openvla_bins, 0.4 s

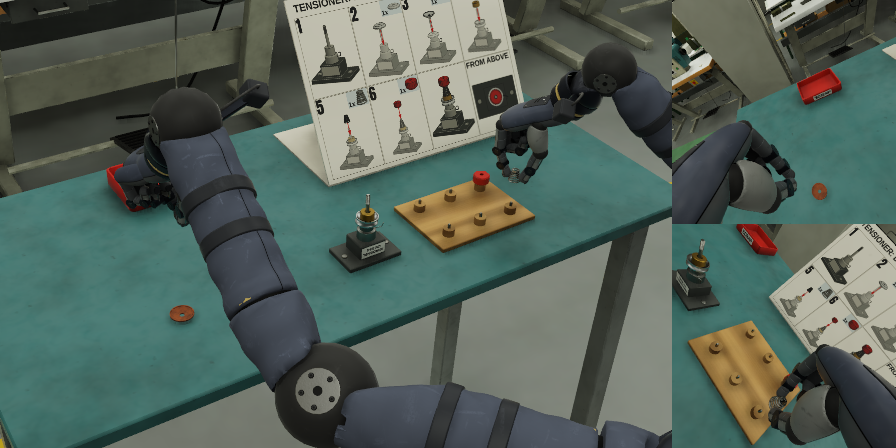R 272 -79 1455, -3 82 58, -83 -34 44, 5, tips 15 32 124, 16 60 125, 7 44 67, -10 41 60, -22 40 55. L -192 -13 1168, 10 73 67, 67 45 -59, 0, tips 15 -40 124, 18 -51 126, 7 -44 68, -10 -41 61, -22 -40 55. Base. Camera 852, 3 -82 -58

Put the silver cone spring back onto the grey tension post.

101 109 100 128 128 128 0 128 128 128 128 128 128 128 128 128 128 128 128 128 128 128 128 128 128 128 128 128 1 128 128 128 128 128 128 128 128 128 128 128 128 128 128 128 128 128 128
